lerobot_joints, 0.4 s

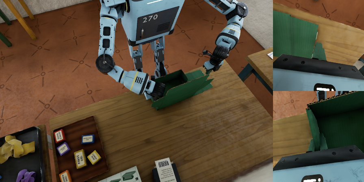R joints 75 29 -84 80 83 -92 49, 422 -171 24, -37 -1 -93, -4 100 0, 10. L joints 64 50 -74 105 63 -82 55, 410 261 31, 0 0 -100, -3 100 0, 0. Torso joints 494. Base. Camera 870 -406 999, -46 14 -88, 35 94 -3
{"right_j1.pos": 75.0, "right_j2.pos": 28.9, "right_j3.pos": -84.4, "right_j4.pos": 79.8, "right_j5.pos": 83.3, "right_j6.pos": -91.9, "right_j7.pos": 48.6, "right_grip.pos": 9, "left_j1.pos": 64.3, "left_j2.pos": 50.2, "left_j3.pos": -74.1, "left_j4.pos": 105.4, "left_j5.pos": 63.0, "left_j6.pos": -82.3, "left_j7.pos": 55.4, "left_grip.pos": 0, "t1.pos": 493.7, "forward.pos": 0.0, "left.pos": 0.0, "turn_left.pos": 0.0}

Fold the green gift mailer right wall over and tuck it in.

{"right_j1.pos": 74.9, "right_j2.pos": 28.4, "right_j3.pos": -84.1, "right_j4.pos": 78.3, "right_j5.pos": 83.7, "right_j6.pos": -92.2, "right_j7.pos": 47.6, "right_grip.pos": 8, "left_j1.pos": 64.6, "left_j2.pos": 50.2, "left_j3.pos": -74.0, "left_j4.pos": 105.6, "left_j5.pos": 63.0, "left_j6.pos": -82.5, "left_j7.pos": 55.5, "left_grip.pos": 0, "t1.pos": 493.7, "forward.pos": 0.3, "left.pos": 0.1, "turn_left.pos": 0.0}
